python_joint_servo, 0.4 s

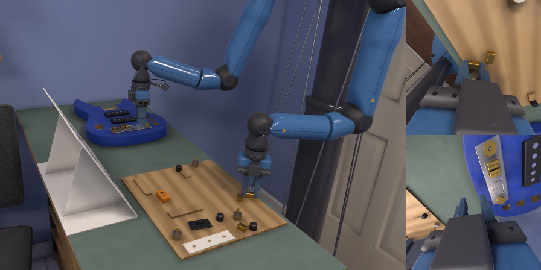R joints 30 12 95 0 -107 -7, 450 -428 109, 0 0 -100, -39 -92 0, 32. L joints -26 -5 99 0 -95 69, 375 73 26, 0 0 -100, 69 -73 0, 24. Torso joints 819. Base. Camera 1203 725 652, -63 -67 -40, -75 66 7
right.servo_j([0.520, 0.208, 1.652, -0.002, -1.860, -0.123])
right.gripper.move(0.032)
left.servo_j([-0.451, -0.082, 1.734, -0.001, -1.651, 1.207])
left.gripper.move(0.024)
torso.move(0.819)
base.move(0.000, 0.000, 0.000)

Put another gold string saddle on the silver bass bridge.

right.servo_j([0.505, 0.197, 1.666, -0.003, -1.863, -0.109])
left.servo_j([-0.451, -0.082, 1.759, -0.001, -1.675, 1.206])
left.gripper.move(0.011)
